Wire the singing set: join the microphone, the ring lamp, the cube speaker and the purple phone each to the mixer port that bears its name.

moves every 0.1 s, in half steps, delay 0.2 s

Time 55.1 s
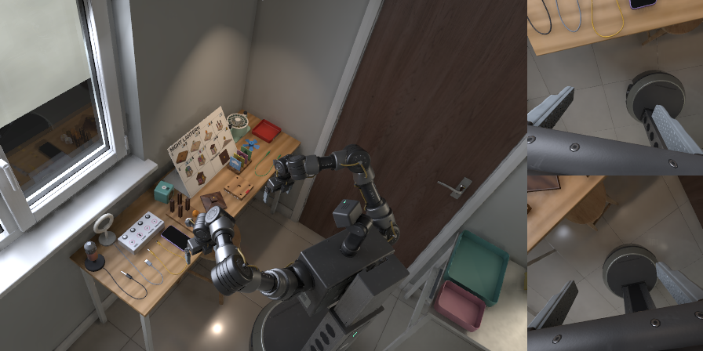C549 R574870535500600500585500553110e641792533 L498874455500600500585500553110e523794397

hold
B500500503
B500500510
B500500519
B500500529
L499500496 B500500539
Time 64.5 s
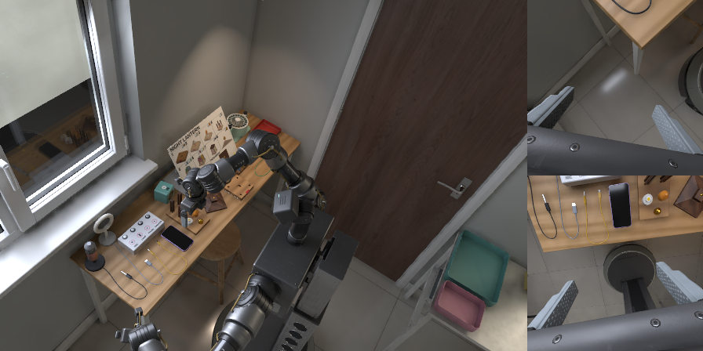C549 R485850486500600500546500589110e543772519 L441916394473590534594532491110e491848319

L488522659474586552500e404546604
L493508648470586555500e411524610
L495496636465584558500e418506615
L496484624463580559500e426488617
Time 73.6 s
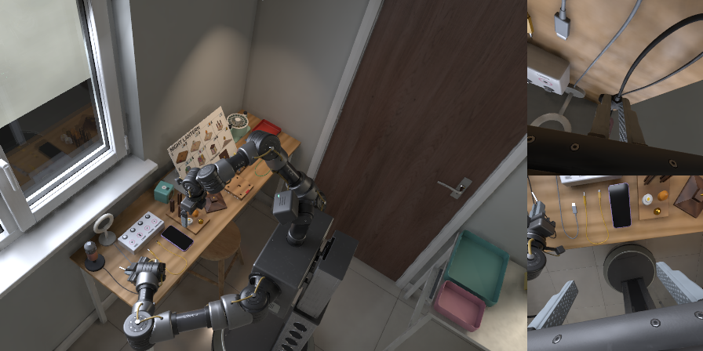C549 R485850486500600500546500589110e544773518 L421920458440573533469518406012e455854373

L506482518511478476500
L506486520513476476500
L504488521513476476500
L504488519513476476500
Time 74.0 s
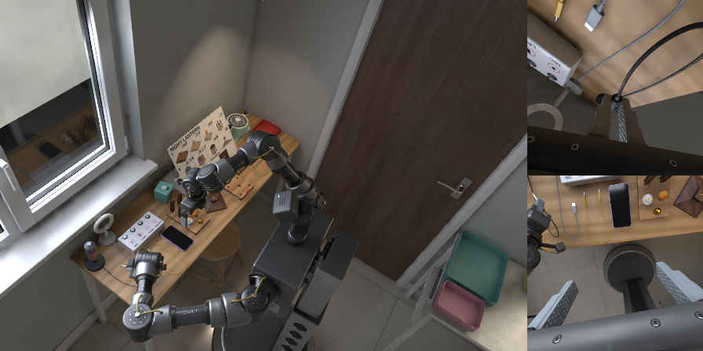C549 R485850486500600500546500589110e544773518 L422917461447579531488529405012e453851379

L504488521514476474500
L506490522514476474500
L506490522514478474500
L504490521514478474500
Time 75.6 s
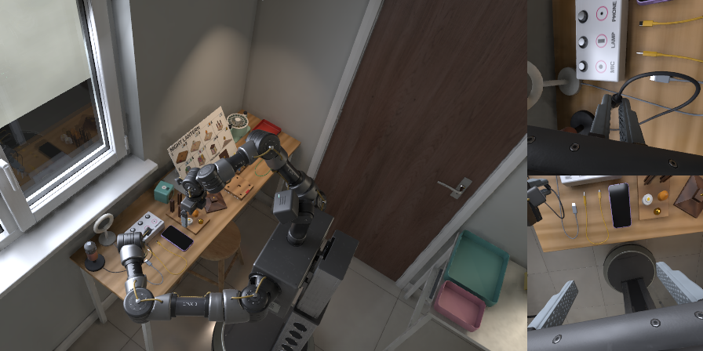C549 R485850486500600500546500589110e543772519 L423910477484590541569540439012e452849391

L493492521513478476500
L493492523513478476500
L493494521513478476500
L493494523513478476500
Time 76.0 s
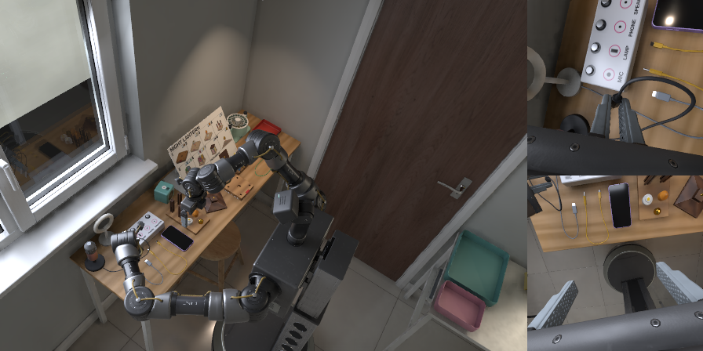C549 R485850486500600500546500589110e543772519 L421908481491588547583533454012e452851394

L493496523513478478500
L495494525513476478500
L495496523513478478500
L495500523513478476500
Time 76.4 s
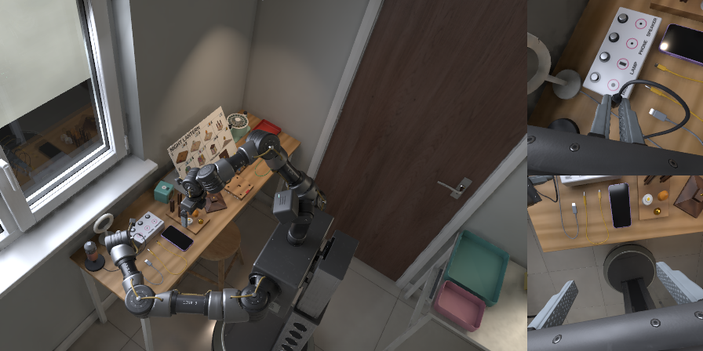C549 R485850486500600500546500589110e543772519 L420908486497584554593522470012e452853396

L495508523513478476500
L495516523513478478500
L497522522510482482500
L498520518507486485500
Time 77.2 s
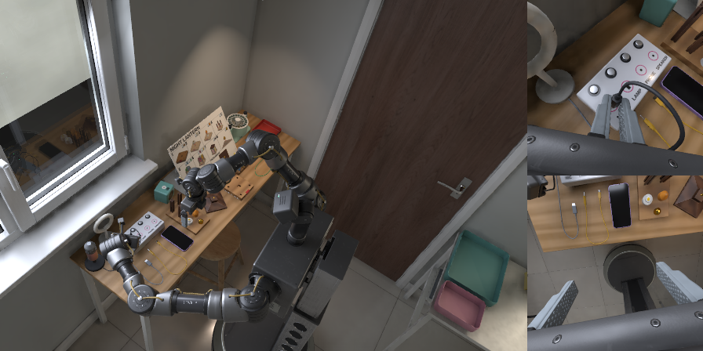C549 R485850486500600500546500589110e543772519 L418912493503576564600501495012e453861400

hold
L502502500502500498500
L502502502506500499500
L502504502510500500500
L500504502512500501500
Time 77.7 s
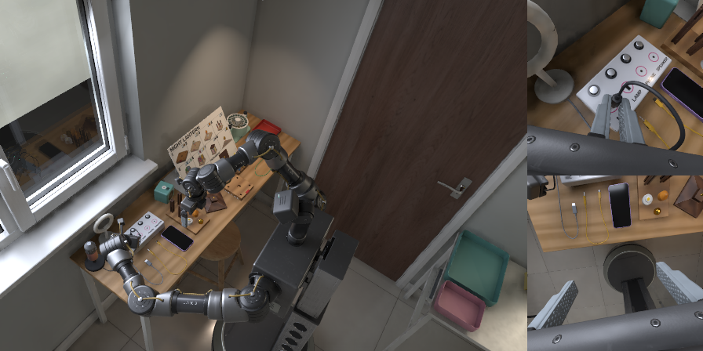C549 R485850486500600500546500589110e543772519 L418912493503575566600500495012e453862399

L500506500513500499500
L500506502511500498500
L502504502508500500500
L502502502506500499500
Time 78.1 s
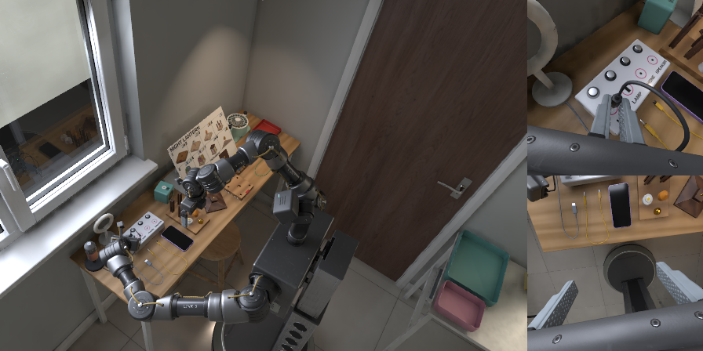C549 R485850486500600500546500589110e543772519 L418913494503570571600500495012e454866396

hold
hold
hold
L500500500
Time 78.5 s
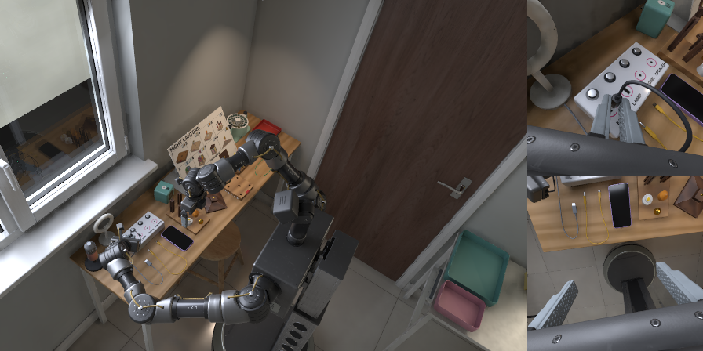C549 R485850486500600500546500589110e543772519 L418914494504568573600500495012e455867395

hold
L500500498
hold
L500502500
L500502500
L500504500
hold
L500502500
L500502500
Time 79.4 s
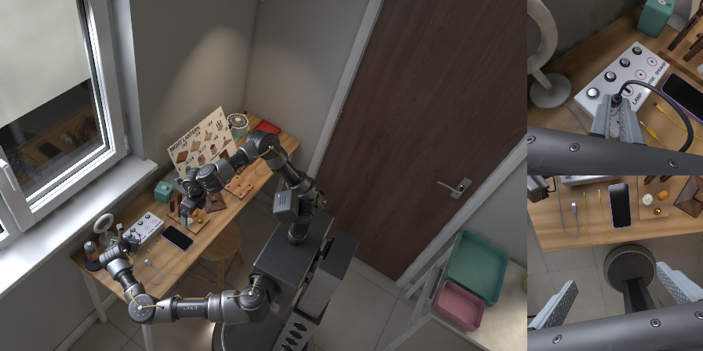C549 R485850486500600500546500589110e543772519 L418914494504568573600500495012e455867395

hold
L502504500
L502504500
L500506500
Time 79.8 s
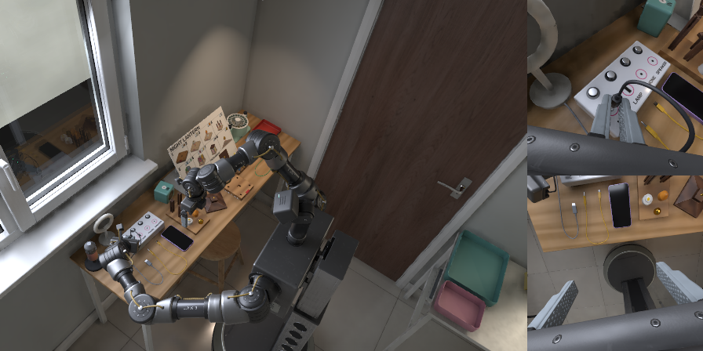C549 R485850486500600500546500589110e543772519 L418915494504568573600500495012e455868395

L500506500
L500508500
L500508500
L500506500
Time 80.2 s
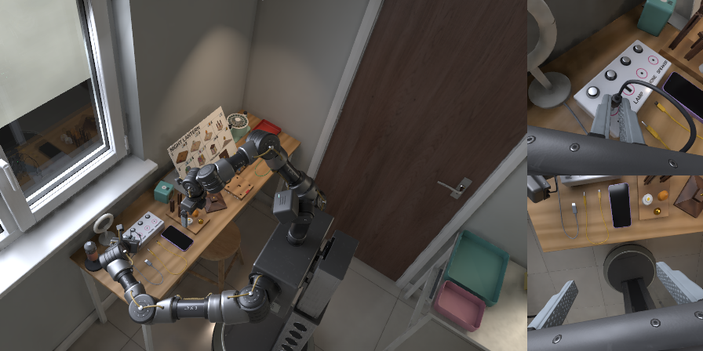C549 R485850486500600500546500589110e543772519 L418916494504568573600500495012e455868395

L500506500
L500506500
L500508500
L500510500
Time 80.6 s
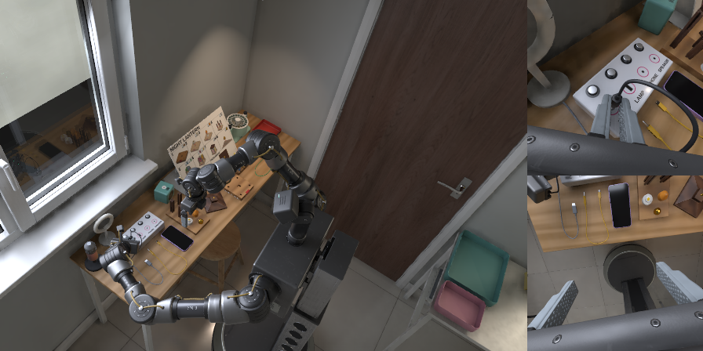C549 R485850486500600500546500589110e543772519 L418917494504568574600500495012e455869395

L500512500
L500512500
L500510500
L500510500
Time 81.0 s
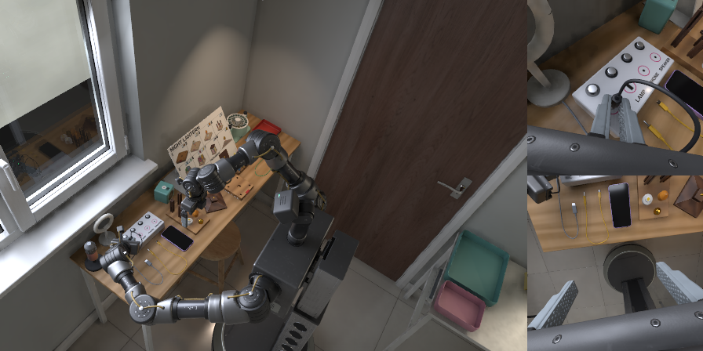C549 R485850486500600500546500589110e543772519 L418919494504568574600500495012e455870395

L500512500
L500500500500500500500
hold
hold
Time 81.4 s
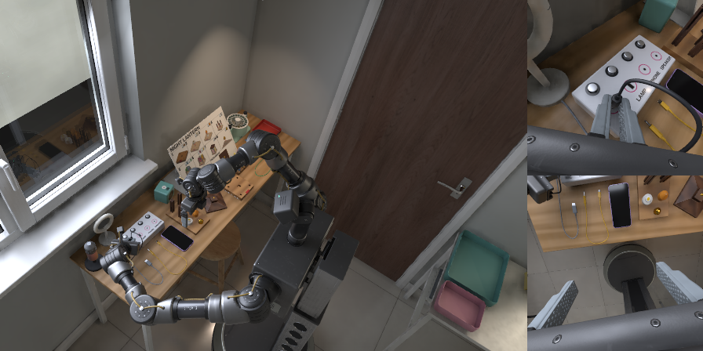C549 R486850486500600500546500589110e543772519 L418919494504567574600501495012e455870395

hold
hold
hold
hold
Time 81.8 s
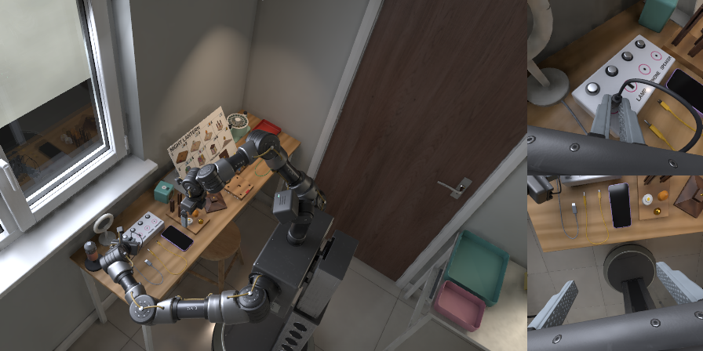C549 R485850486500600500546500589110e543772519 L418919494504567574600500495012e455870395

L500500500
L500502500
hold
L500504500
L500506500
L500508500
L500510500
hold
L500512500
L500514500
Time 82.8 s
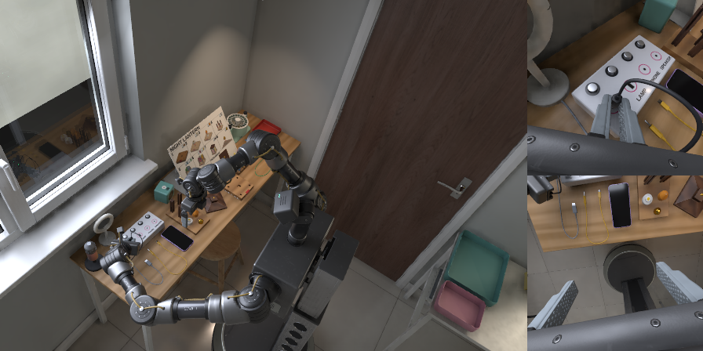C549 R486850486500600500546500589110e543772519 L418919494504567574600501495012e455870395

hold
L500514500
L500516500
L500518500
L500518500
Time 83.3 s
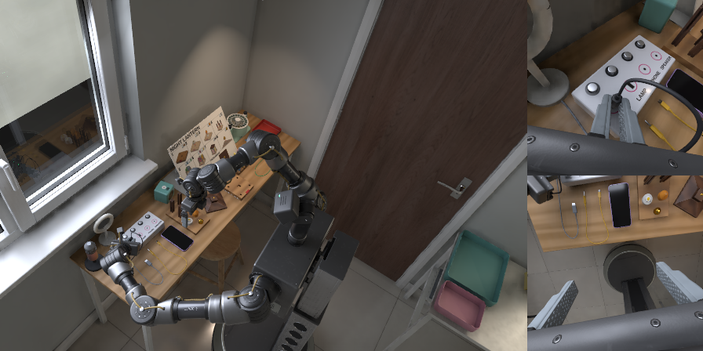C549 R486850486500600500546500589110e543772519 L418920494504567575600501494012e456871395

L500520500
hold
L500516500
hold
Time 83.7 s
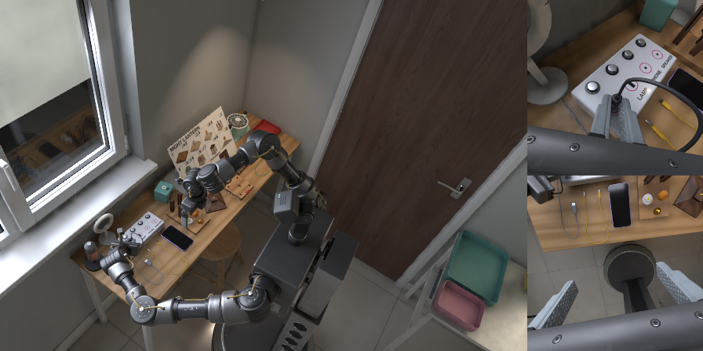C549 R486850486500600500546500589110e543772519 L418921494504567575600501495012e456871395

L500514500
L500514500
L500516500
hold
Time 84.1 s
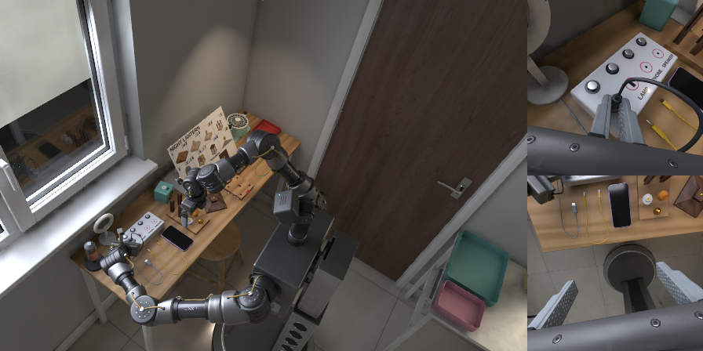C549 R486850486500600500546500589110e543772519 L418922494504567574600501495012e456872395

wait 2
L500508500
L500504500
L500502500
L500500500
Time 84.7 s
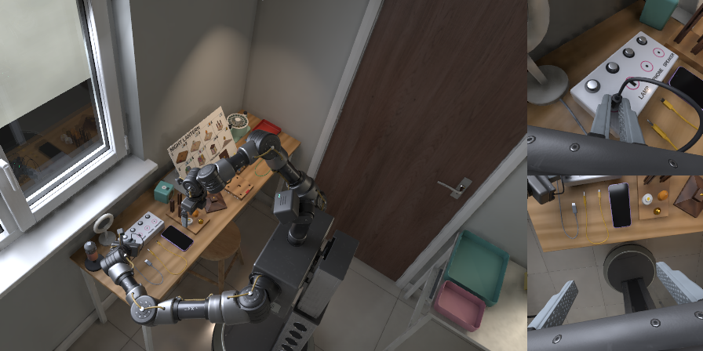C549 R486850486500600500546500589110e543772519 L418922494504567574600500495012e456872395

L500500500498500502500
L500498500
hold
hold
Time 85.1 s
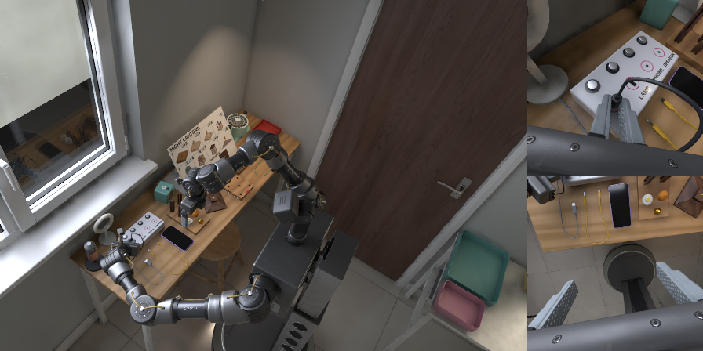C549 R485850486500600500546500589110e544772519 L418922494504568574600501495012e456871396

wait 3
L500498500500500500515
L500498500500500500506
hold
hold
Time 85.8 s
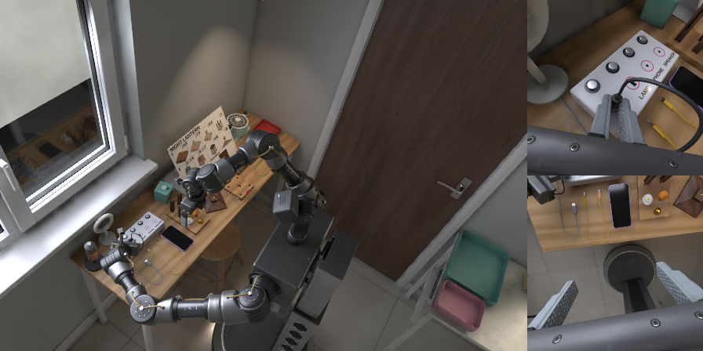C549 R485850486500600500546500589110e543772519 L418922494504568573600501495021e456871396

L500500500500500500504
hold
hold
hold
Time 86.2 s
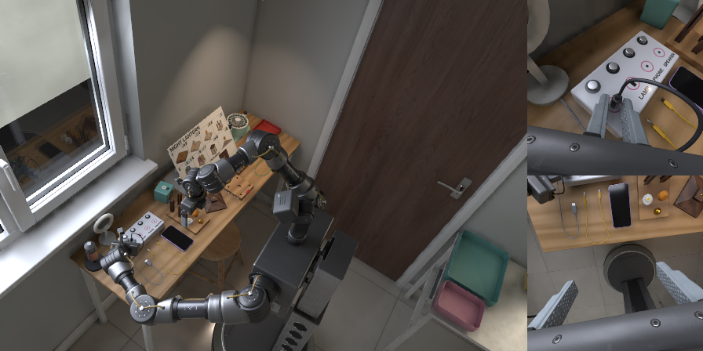C549 R485850486500600500546500589110e543772519 L418922494504568573600501495021e456871396

L501496494
L501488488
L499474477
L499460469
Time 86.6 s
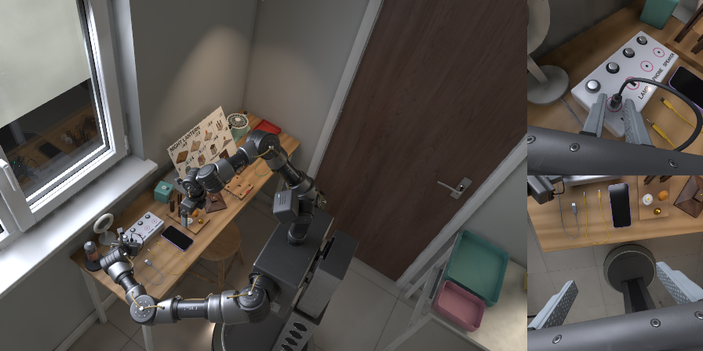C549 R485850486500600500546500589110e543772519 L418921493504568573600501495024e456871395

L496452460500500498500
L498452461500500498500
L499456465500500500500
L502466470499504504500
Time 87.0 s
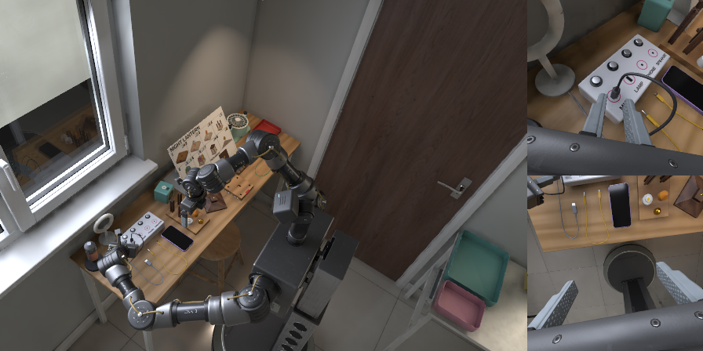C549 R485850486500600500546500589110e543772519 L418913486504568574600500495024e455867388

L506476473496508507500
L508484473494510511500
L510486473492512517500
L512488474491516521500
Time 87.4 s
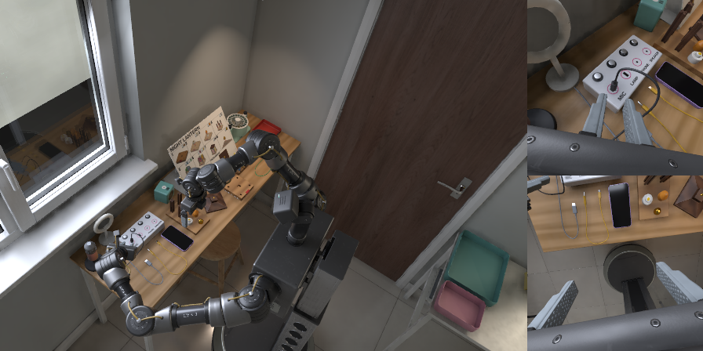C549 R485850486500600500546500589110e543772519 L419907480504569572599504491024e455864383

L512488472489518522500
L512490474487520524500
L514490474486522528500
L516492475488524528500
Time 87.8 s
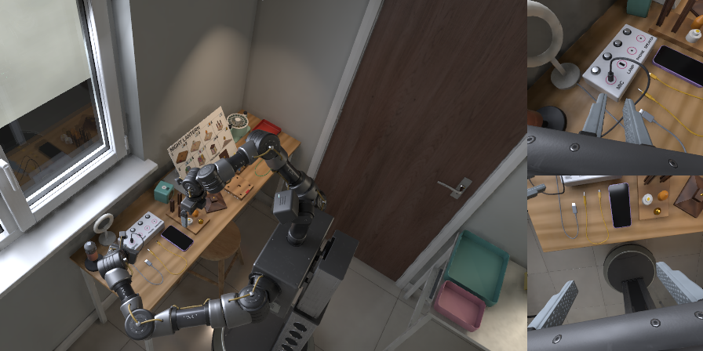C549 R485850486500600500546500589110e543772519 L421905474501575567596518479024e455860379

L516492475487524530500
L516494475485524530500
L517496477486522528500
L517496479489518524500
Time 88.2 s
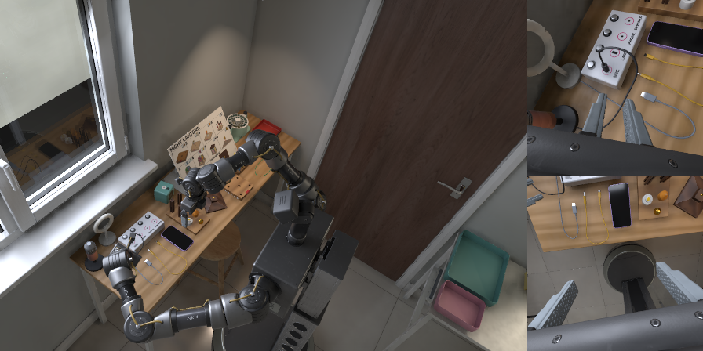C549 R485850486500600500546500589110e543772519 L424903470495580560586534461024e455857375

L516498483490516518500
L513500488493512515500
L508500493496508509500
hold
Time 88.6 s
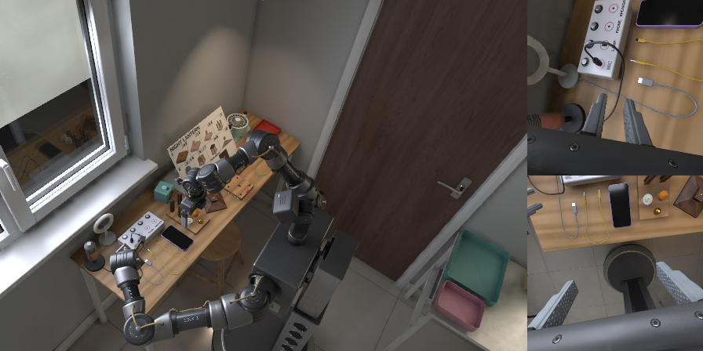C549 R485850486500600500546500589110e543772519 L427903466490583555575543449024e455855372

hold
hold
L504500501497504505510
L506502499494508511500
L511504498490514518500
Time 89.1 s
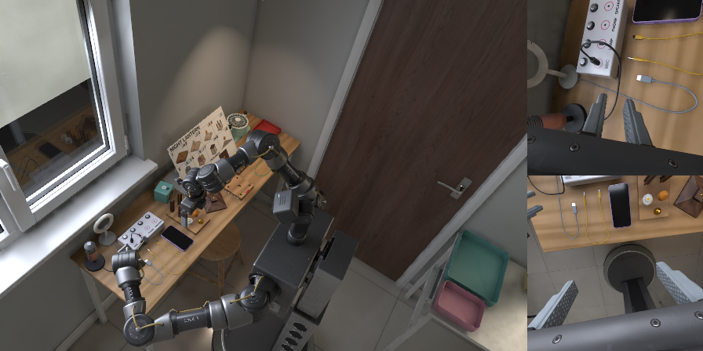C549 R485850486500600500546500589110e543772519 L427903466489583554573544447024e455854372

L513506499489518522500
L513508499488520526500
L512508501488520526500
L512510501488520526500
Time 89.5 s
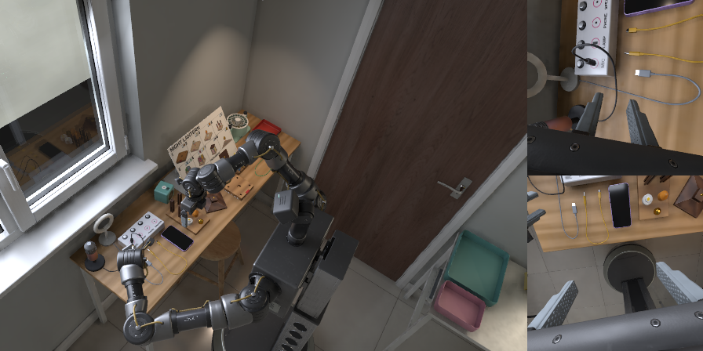C549 R485850486500600500546500589110e543772519 L429904465483585550559549437034e455854373

L512510503488520526500
L512512503486520526500e496494507
L512512503486522526500
L512512503489522524500
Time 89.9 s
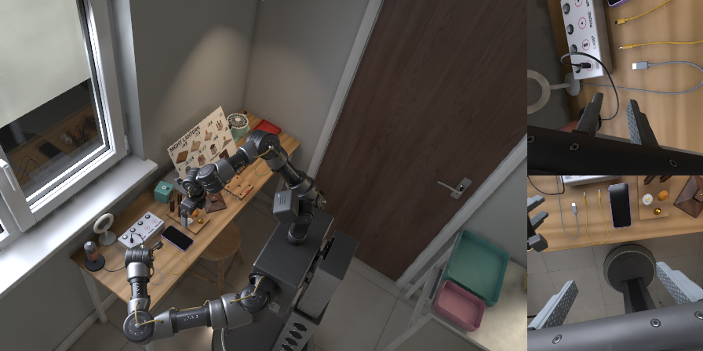C549 R485850486500600500546500589110e543772519 L432906466474585546541553425034e454853374

L510514502489520524500
L510516502488520526500
L509516504488520526500
L509514506488520526500
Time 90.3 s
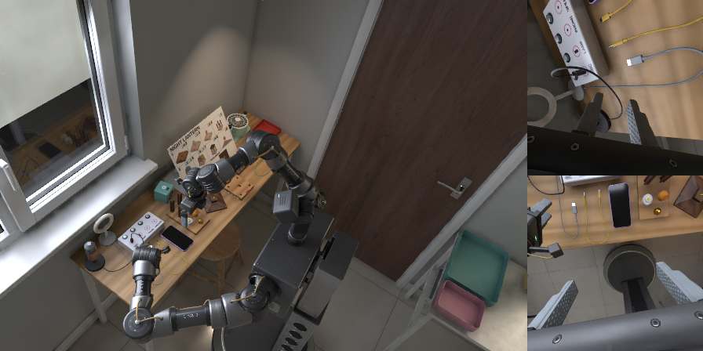C549 R485850486500600500546500589110e544773519 L434909466466584543520551416034e454854376

L509516508486520526500
L507516508486520526500
L507518508489520524500
L507516508489520524500
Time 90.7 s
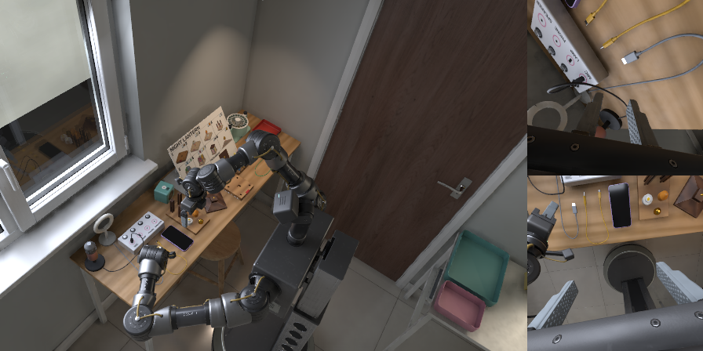C549 R485850486500600500546500589110e544773519 L435912467457580541499545411034e454855379

L506516510488520526500
L506518510488520526500
L506522511488520526500
L506524510488520526500
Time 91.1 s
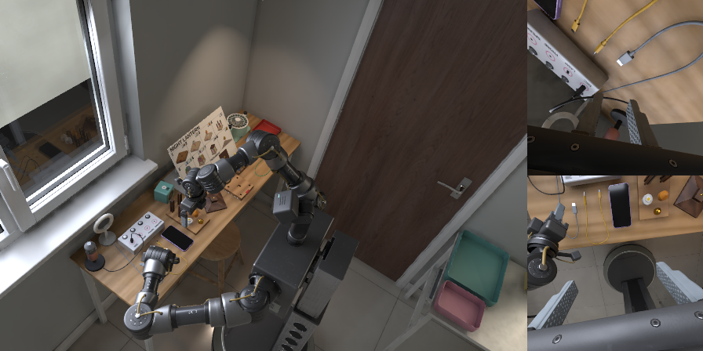C549 R485850486500600500546500589110e544773519 L436916469449576541479536409034e454859381

L506524510488520526500
L506524511489520524500
L507526514489520524500
L507528514489520524500
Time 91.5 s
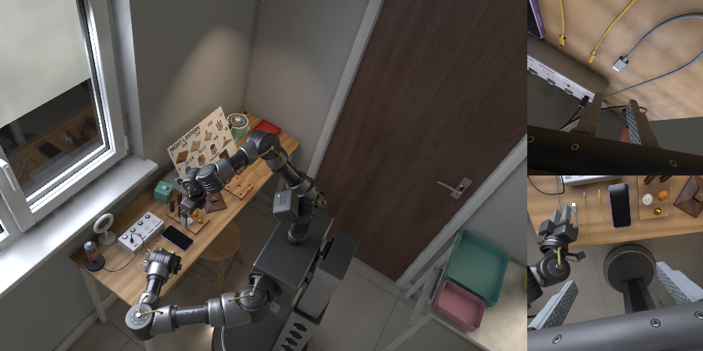C549 R485850486500600500546500589110e544773519 L437921471442570543462523411034e455864382

L508528512488520526500e511528486
L506528511491518525500
L506524510491516521500
L505518507492514517500
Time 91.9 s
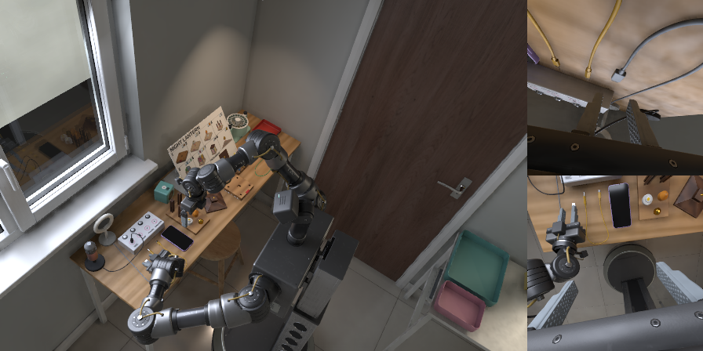C549 R485850486500600500546500589110e543772519 L438926474437563545447508415034e457870381

L503512505495510513500
L501506504498506508500
L502502502
hold
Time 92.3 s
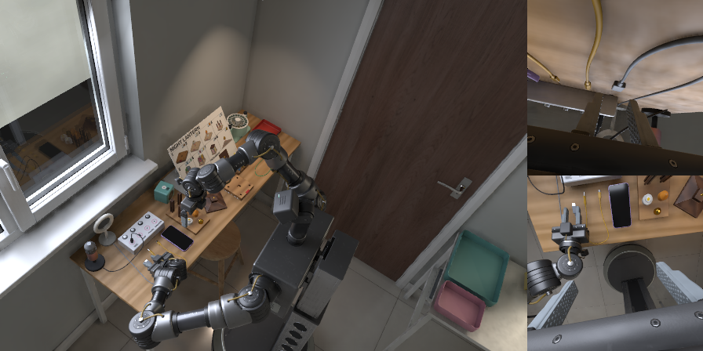C549 R485850486500600500546500589110e543772519 L439929475435559547441500419034e458872379

hold
hold
L500502500
L500506500
L500508500
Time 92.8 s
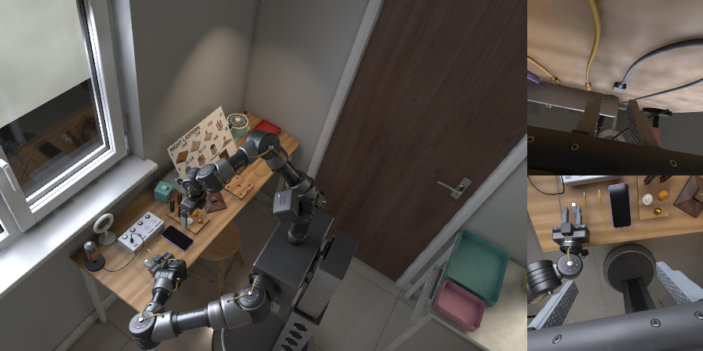C549 R485850486500600500546500589110e543772519 L439929475435559548441500419034e458872379

L500510500
L500508500
L498508498500502500500
L498508500
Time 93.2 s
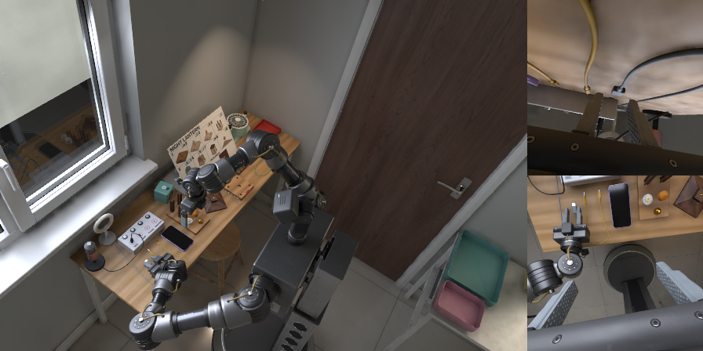C549 R485850486500600500546500589110e543772519 L439931475435559548441500419034e458872379

L500508500
hold
L500504500
L500504500
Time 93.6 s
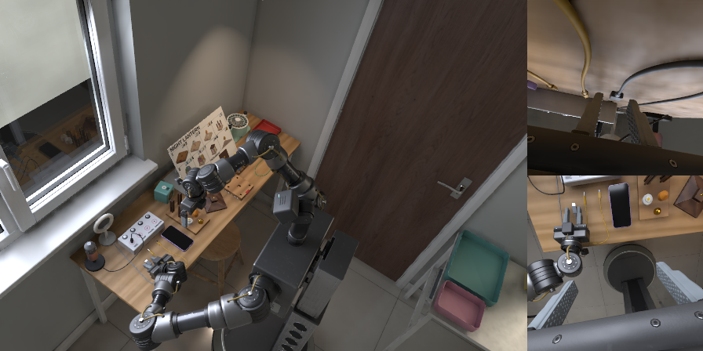C549 R485850486500600500546500589110e543772519 L439933475435559548440500420034e458872378

hold
L500502500
L500504500
hold
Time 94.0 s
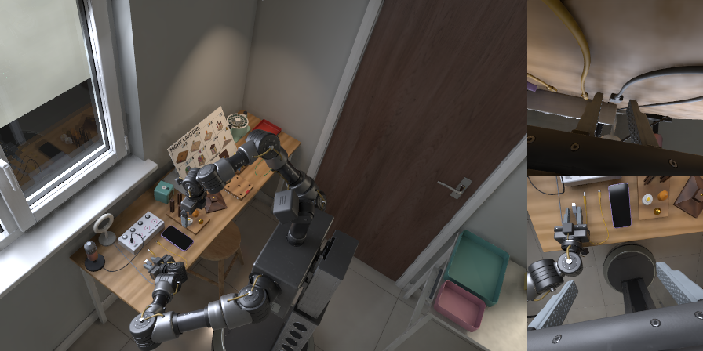C549 R485850486500600500546500589110e543772519 L439933475435559548440500420034e458873378

hold
L500500500
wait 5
L500500500500500500488
hold
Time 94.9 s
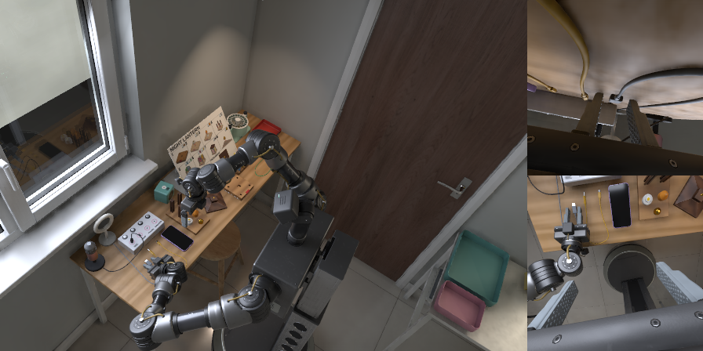C549 R485850486500600500546500589110e543772519 L439934475435559548440500420034e458873378

L500498500
hold
hold
hold
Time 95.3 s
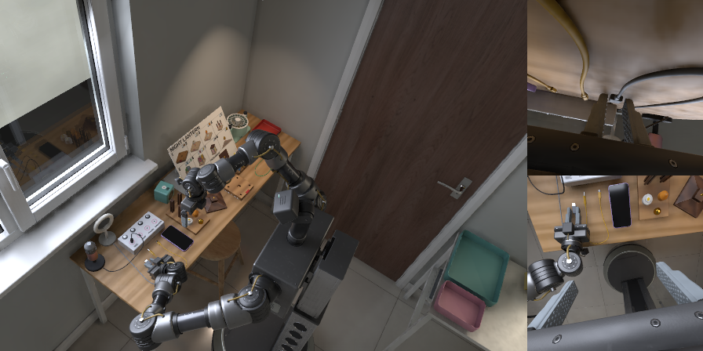C549 R485850486500600500546500589110e543772519 L439933475435559548440500420022e458873378

L502500500500500500489
hold
hold
hold
L500500500500500500492
